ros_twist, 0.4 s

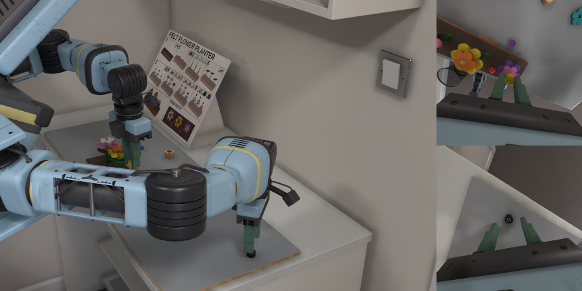R 515 -434 52, 0 0 -100, -84 -55 0, 48. L 433 -86 133, 0 0 -100, 5 -100 0, 20. Base. Camera -214 -1161 784, 59 68 -44, 76 -65 1

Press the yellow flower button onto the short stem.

right_twist: {linear: {x: 0.000, y: 0.000, z: 0.000}, angular: {x: 0.00, y: 0.00, z: 0.00}}
right_gripper: {position: 0.048}
left_twist: {linear: {x: 0.001, y: -0.002, z: -0.015}, angular: {x: 0.00, y: 0.00, z: 0.00}}
left_gripper: {position: 0.000}
cmd_vel: {linear: {x: 0.000, y: 0.000}, angular: {z: 0.000}}
